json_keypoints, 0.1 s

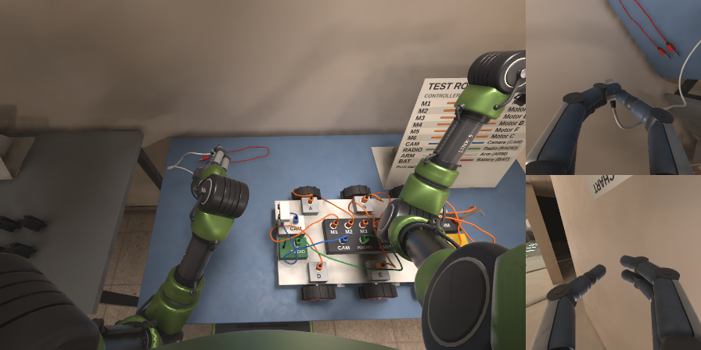R 568 -674 1316, 61 -79 -8, 79 61 -2, 20, tips 0 -19 145, 12 18 146, -12 18 147. L 490 116 1073, 91 0 -41, -28 73 -63, 1, tips 0 12 145, 12 2 142, -12 -15 147. Base. Head -1 60. Camera 100 -3 1647, 50 -1 -87, -3 -100 0
{"right": {"points": [495.1, -579.3, 1326.2, 552.0, -686.4, 1316.6, 583.9, -661.8, 1316.0], "thumb": [0.0, -19.2, 145.4], "index": [11.5, 17.9, 146.4], "middle": [-11.5, 18.4, 146.8]}, "left": {"points": [380.8, 116.3, 1122.3, 487.1, 123.5, 1066.2, 493.1, 108.2, 1079.5], "thumb": [0.0, 11.5, 144.9], "index": [11.5, 1.6, 142.3], "middle": [-11.5, -14.9, 146.9]}, "base": [0.0, 0.0, 0.000], "head": [-0.026, 1.047]}

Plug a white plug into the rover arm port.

{"right": {"points": [494.9, -579.6, 1326.1, 551.8, -686.7, 1316.4, 583.7, -662.1, 1315.8], "thumb": [0.0, -19.4, 145.0], "index": [11.5, 18.2, 146.5], "middle": [-11.5, 19.0, 146.5]}, "left": {"points": [376.7, 100.6, 1145.5, 490.4, 121.6, 1111.8, 495.4, 113.2, 1129.2], "thumb": [0.0, 4.0, 141.5], "index": [11.5, 1.4, 142.4], "middle": [-11.5, 0.9, 140.3]}}
